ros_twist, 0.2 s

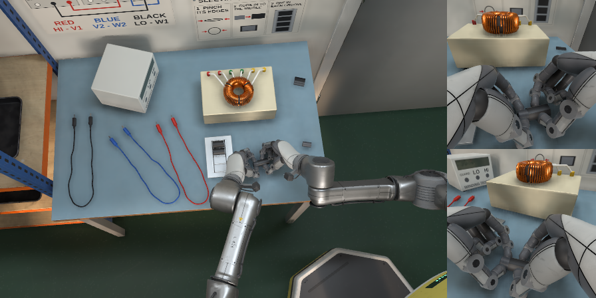R 654 53 11, 20 54 -82, 94 -35 0, 5, tips 17 35 123, 18 66 124, 7 47 78, -11 43 70. L 662 77 8, -18 -56 -81, -94 33 -1, 4, tips 17 -36 122, 19 -65 123, 7 -48 68, -11 -47 60. Base. Camera 394 354 1382, 26 -15 -95, -56 -83 -2

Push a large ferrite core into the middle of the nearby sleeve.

right_twist: {linear: {x: 0.000, y: 0.000, z: 0.000}, angular: {x: 0.00, y: 0.00, z: 0.00}}
right_gripper: {position: 0.003}
right_thumb: {thumb_x: 0.000, thumb_y: 0.000, thumb_z: 0.000}
right_index: {index_x: 0.000, index_y: 0.000, index_z: 0.000}
right_middle: {middle_x: 0.000, middle_y: 0.000, middle_z: 0.000}
right_ring: {ring_x: 0.000, ring_y: 0.000, ring_z: 0.000}
left_twist: {linear: {x: -0.004, y: -0.008, z: 0.003}, angular: {x: 0.00, y: 0.00, z: 0.00}}
left_gripper: {position: 0.000}
left_thumb: {thumb_x: 0.000, thumb_y: 0.000, thumb_z: 0.000}
left_index: {index_x: 0.000, index_y: 0.000, index_z: 0.000}
left_middle: {middle_x: 0.000, middle_y: 0.000, middle_z: 0.000}
left_ring: {ring_x: 0.000, ring_y: 0.000, ring_z: 0.000}
cmd_vel: {linear: {x: 0.000, y: 0.000}, angular: {z: 0.00}}
